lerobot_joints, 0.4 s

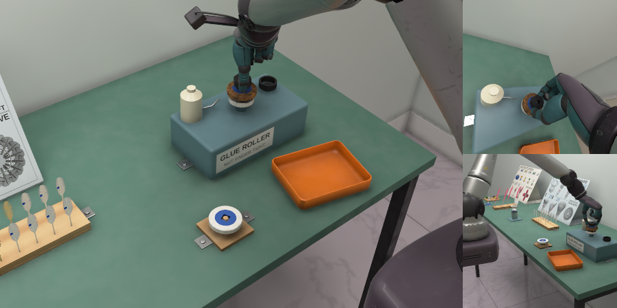R joints -42 39 -40 98 -2 22 46, 612 60 144, 0 0 -100, 87 -49 0, 16, tips 16 25 124, 15 68 125, 6 45 63, -10 43 56, -22 42 51. Torso joints 630. Camera -166 581 791, 63 -41 -66, -51 -86 4
{"j1.pos": -42.2, "j2.pos": 39.3, "j3.pos": -40.2, "j4.pos": 97.6, "j5.pos": -1.5, "j6.pos": 22.3, "j7.pos": 45.8, "grip.pos": 17, "thumb_x.pos": 15.9, "thumb_y.pos": 25.0, "thumb_z.pos": 124.1, "index_x.pos": 14.9, "index_y.pos": 67.7, "index_z.pos": 125.3, "middle_x.pos": 6.5, "middle_y.pos": 44.9, "middle_z.pos": 62.8, "ring_x.pos": -10.4, "ring_y.pos": 43.4, "ring_z.pos": 55.6, "little_x.pos": -21.9, "little_y.pos": 41.9, "little_z.pos": 50.6, "t1.pos": 630.0}

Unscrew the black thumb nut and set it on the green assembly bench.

{"j1.pos": -25.9, "j2.pos": 32.8, "j3.pos": -22.5, "j4.pos": 100.7, "j5.pos": -3.6, "j6.pos": 13.6, "j7.pos": 25.0, "grip.pos": 1, "thumb_x.pos": 15.9, "thumb_y.pos": 37.0, "thumb_z.pos": 121.6, "index_x.pos": 16.9, "index_y.pos": 53.8, "index_z.pos": 121.7, "middle_x.pos": 6.5, "middle_y.pos": 44.9, "middle_z.pos": 62.7, "ring_x.pos": -10.6, "ring_y.pos": 43.7, "ring_z.pos": 55.3, "little_x.pos": -21.4, "little_y.pos": 41.8, "little_z.pos": 50.6, "t1.pos": 630.0}
